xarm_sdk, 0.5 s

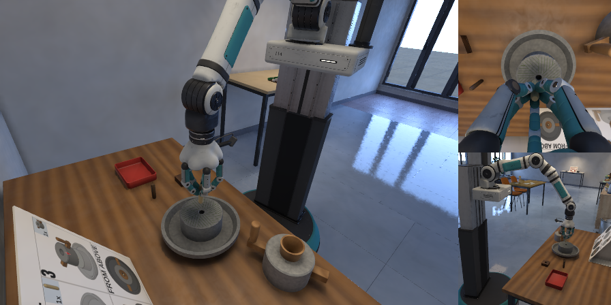R 675 10 893, 0 -1 -100, 94 33 -1, 9, tips 0 -12 146, 13 -4 145, 7 11 144, -7 10 146, -12 -4 144. Base. Camera 1055 334 1297, -73 -47 -50, -57 82 7
arm.set_servo_cartesian([675.0, 10.0, 893.3, -179.6, 0.3, 109.6])
arm.set_gripper_position(50)
arm.move_thumb(0.0, -12.3, 146.4)
arm.move_index(12.8, -4.2, 144.5)
arm.move_middle(7.3, 11.1, 144.5)
arm.move_ring(-7.1, 10.1, 145.8)
arm.move_little(-11.9, -3.8, 144.1)
base.move(0.0, 0.0, 0.0)

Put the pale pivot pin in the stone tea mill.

arm.set_servo_cartesian([681.0, 19.4, 882.9, -179.7, -0.1, 110.6])
arm.set_gripper_position(0)
arm.move_thumb(0.0, -5.5, 142.9)
arm.move_index(6.6, -2.2, 140.8)
arm.move_middle(3.3, 5.8, 140.7)
arm.move_ring(-2.1, 2.0, 140.7)
arm.move_little(-6.8, -1.9, 141.0)
base.move(0.1, 0.0, 0.0)
